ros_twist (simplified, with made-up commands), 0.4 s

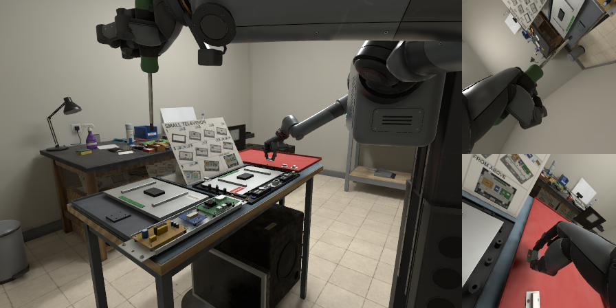R 463 -526 53, 5 0 -100, 86 -51 4, 10, tips 17 27 124, 25 61 126, 6 45 63, -14 43 56. L 514 492 454, 88 45 -12, -44 89 13, 0, tips 23 -35 94, 25 -44 66, 6 -38 66, -13 -38 60. Base. Camera 195 796 370, 34 -91 -22, -94 -35 -1

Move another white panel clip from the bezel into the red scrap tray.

right_twist: {linear: {x: -0.035, y: -0.031, z: -0.044}, angular: {x: 0.00, y: 0.00, z: 0.00}}
right_gripper: {position: 0.000}
right_thumb: {thumb_x: 0.000, thumb_y: 0.000, thumb_z: 0.000}
right_index: {index_x: 0.000, index_y: 0.000, index_z: 0.000}
right_middle: {middle_x: 0.000, middle_y: 0.000, middle_z: 0.000}
right_ring: {ring_x: 0.000, ring_y: 0.000, ring_z: 0.000}
left_twist: {linear: {x: 0.000, y: 0.000, z: 0.000}, angular: {x: 0.00, y: 0.00, z: 0.00}}
left_gripper: {position: 0.000}
left_thumb: {thumb_x: 0.000, thumb_y: 0.000, thumb_z: 0.000}
left_index: {index_x: 0.000, index_y: 0.000, index_z: 0.000}
left_middle: {middle_x: 0.000, middle_y: 0.000, middle_z: 0.000}
left_ring: {ring_x: 0.000, ring_y: 0.000, ring_z: 0.000}
cmd_vel: {linear: {x: 0.000, y: 0.000}, angular: {z: 0.000}}
